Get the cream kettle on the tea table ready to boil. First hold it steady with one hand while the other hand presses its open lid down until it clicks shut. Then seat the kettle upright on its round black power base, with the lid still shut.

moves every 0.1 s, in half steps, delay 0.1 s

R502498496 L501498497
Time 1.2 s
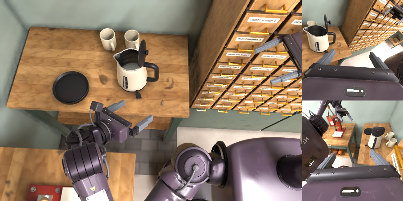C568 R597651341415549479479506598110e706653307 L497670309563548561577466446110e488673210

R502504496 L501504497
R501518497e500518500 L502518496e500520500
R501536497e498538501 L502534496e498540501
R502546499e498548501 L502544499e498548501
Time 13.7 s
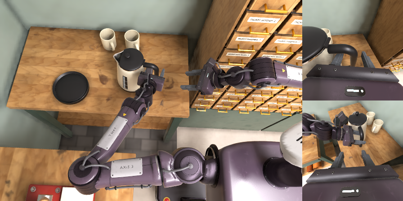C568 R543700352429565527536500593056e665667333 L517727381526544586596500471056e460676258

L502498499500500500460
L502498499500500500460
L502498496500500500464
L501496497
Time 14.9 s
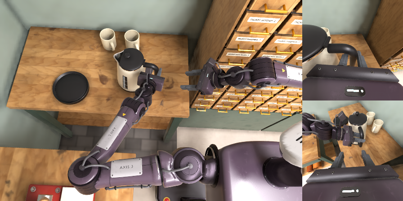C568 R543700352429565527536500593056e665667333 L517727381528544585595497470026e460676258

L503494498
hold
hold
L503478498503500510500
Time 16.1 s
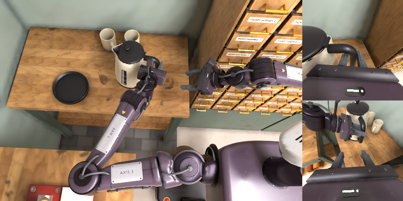C568 R543700352429565527536500593056e665667333 L517713381527545585596500470026e461677255

hold
L500490496
L493492495
L480492498506498510500
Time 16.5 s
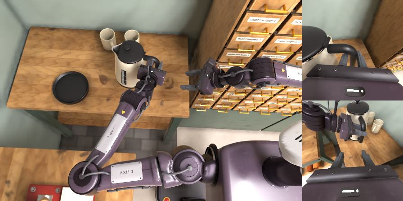C568 R542700352429565527536500593056e665667333 L517712381527545585595500470026e461678255

L458492499503496510500
L439494498503494510500
L414494499503490510500
L400494498503488510500e508508477
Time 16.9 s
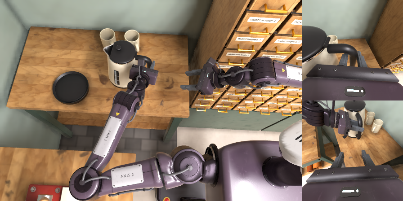C568 R543700352429565527536500593056e665667333 L506713382524544586596500474026e462678251

L390494497504486514500e508514477
L389494495505486516500
L388494494504486514500
L390494490503486512500e504502491
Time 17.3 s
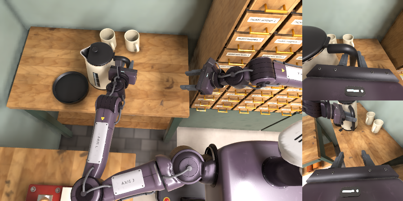C568 R542700352430565527536500593056e665668333 L481714382514544589599502483026e463681245

L389492488502486511500e502504496
L391492487503486510500
L399492485504488511500
L408492484503490512500e499500505
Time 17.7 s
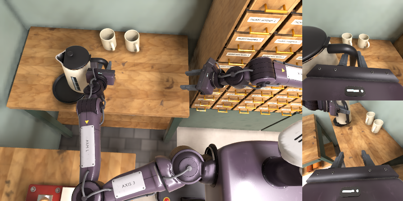C568 R542700352430565527536500593056e665667333 L457714381506544590600502493026e464681243

L425490486502490511500
L442490488502492511500
L463492489
L480488493500496512500
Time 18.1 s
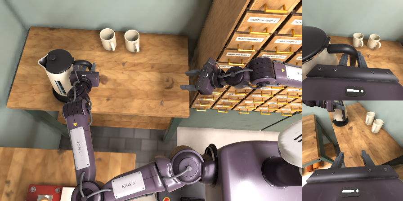C568 R542700352430565527536500593056e665667333 L440715378500543590600502499026e464681242

L494488494
hold
hold
L502490496
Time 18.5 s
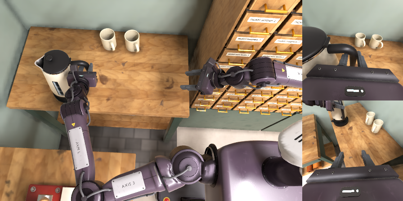C568 R542700352429565527536500593056e665667333 L439715378499544590600503500026e464680243

L502490496500502512500
hold
L500494496
L500506496500498507500
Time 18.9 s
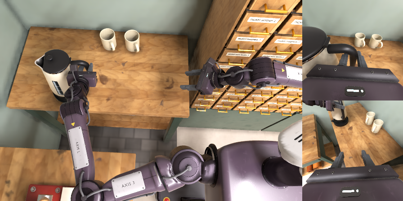C568 R542700352430565527536500593056e665667333 L439715378499544590600503499026e464680243

L498516497500498504500
L499522498500500504500
L500520496
L501514490502496511500e499508503
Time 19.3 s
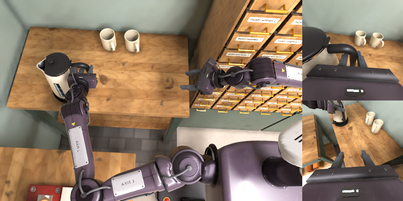C568 R542700352430565527536500593056e665667333 L438720379501544590600499500026e464680244

L502506487
L505500488502496511500
L502498492
L501498495
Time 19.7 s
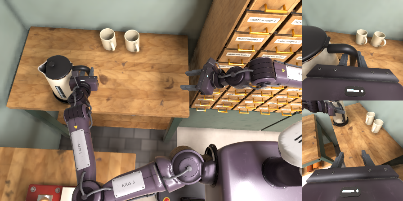C568 R543699352429565528536500593056e665668333 L438723377497543590600501503026e464682242

hold
hold
hold
L500502496499500498530
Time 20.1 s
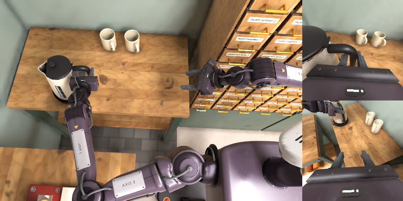C568 R543700352429565527536500593056e665668333 L438723377497543590600501502026e464682242

hold
hold
hold
hold
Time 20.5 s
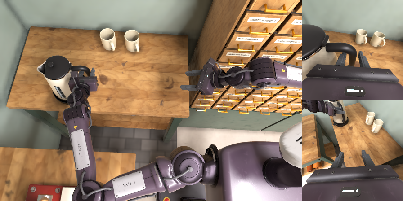C568 R543700352429565528536500593056e665668333 L438724377498543590600499502044e464682243

hold
L503496494
L504492486
L502486471
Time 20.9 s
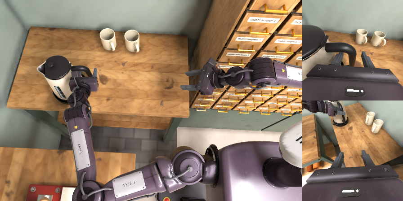C568 R543700352429565527536500593056e665668333 L438723377498543590600500502056e464681243

L502478455
L507464440
L517448430e529506442
L524436426500500500500e535510438
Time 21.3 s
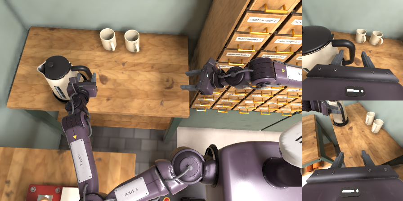C568 R543700352429565527536500593056e665668333 L439718366498543590600500503056e468682234

L529430430
L528442444
L520460463
L511476480
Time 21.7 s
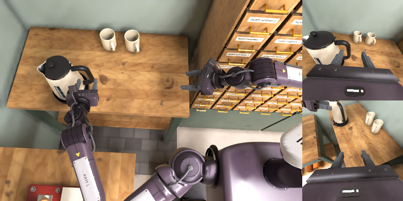C568 R543699352429565528536500593056e665668333 L444705353497543590600500503056e475682221

hold
hold
L503498498
hold
hold
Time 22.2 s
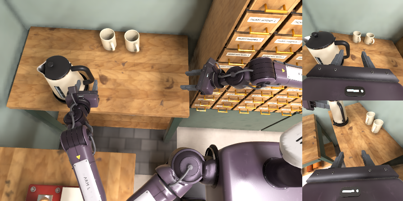C568 R542700352429565527536500593056e665668333 L445703351498544590600500503056e477682219

hold
hold
hold
hold
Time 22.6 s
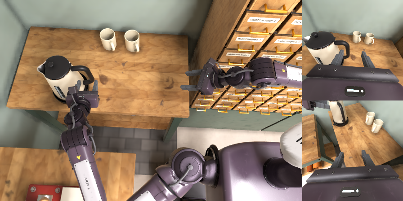C568 R543699352429565527536500593056e665668333 L445703351498543590600500503056e477682219

hold
hold
hold
hold
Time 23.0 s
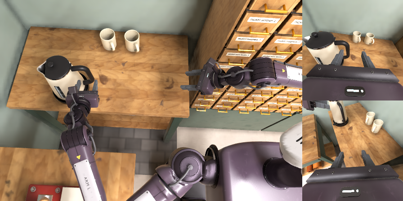C568 R543700352429565527536500593056e665668333 L445703351498543590600500503056e477682219

done
